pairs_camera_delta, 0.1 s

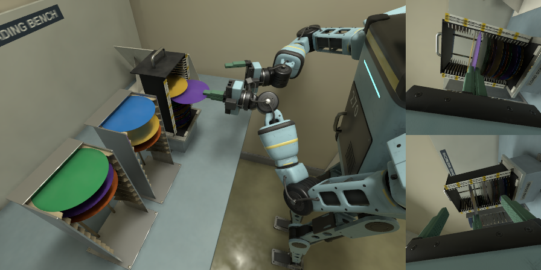R 96 -215 789, -100 8 -1, 5 68 73, 110. L 14 -146 716, -95 -20 25, 5 68 73, 0. Base. Camera 694, -4 -68 -73

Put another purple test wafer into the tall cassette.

R: position x=+0 y=+0 z=+0 | L: position x=-13 y=-3 z=+1 rotation rx=+0.1 ry=-0.1 rz=+0.0
